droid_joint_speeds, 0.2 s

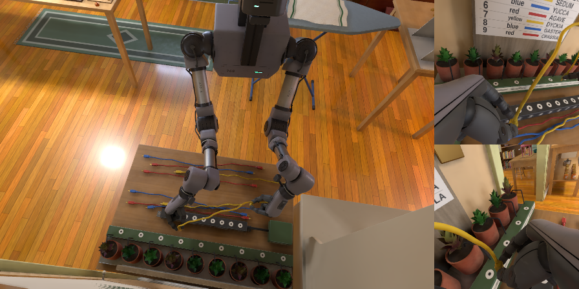R joints 34 -11 73 -38 -71 107, 700 -247 112, 65 22 -73, 10 -97 -21, 0, tips 15 37 124, 21 56 125, 5 45 63, -12 43 56, -28 40 51. L joints 36 -11 88 25 -93 24, 613 50 147, -23 -65 -73, -97 12 21, 0, tips 17 -35 124, 21 -55 126, 5 -45 63, -12 -43 55, -28 -40 51. Torso joints 458. Base. Camera 899 -125 1158, -48 1 -87, -3 100 3

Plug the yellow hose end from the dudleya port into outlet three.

[0.14, 0.04, -0.39, -0.01, 0.19, 0.17, 1.00, 0.000, 0.000, 0.000, 0.000, 0.000, 0.000, 0.000, 0.000, 0.000, 0.000, 0.000, 0.000, 0.000, 0.000, 0.000, 0.00, 0.00, 0.00, 0.00, 0.00, 0.00, 1.00, -0.009, 0.002, -0.004, 0.000, 0.000, 0.000, 0.000, 0.000, 0.000, 0.000, 0.000, 0.000, 0.000, 0.000, 0.000, 0.000, 0.000, 0.000, 0.00]
